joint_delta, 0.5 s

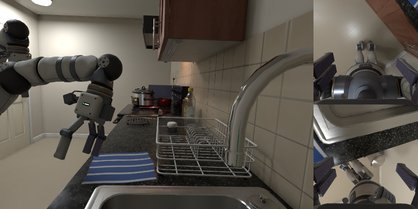R joints 162 -13 -66 78 21 -105 -3, 317 -394 1042, -39 -2 -92, -76 -56 33, 120. L joints 170 5 91 66 -37 -115 74, 281 0 1156, 0 0 -100, 0 -100 0, 120. Torso joints 378. Camera 156 -798 1221, 72 68 -13, 69 -73 3

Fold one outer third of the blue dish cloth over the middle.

R533535787381326497936501 L503499501496500497499500 T499
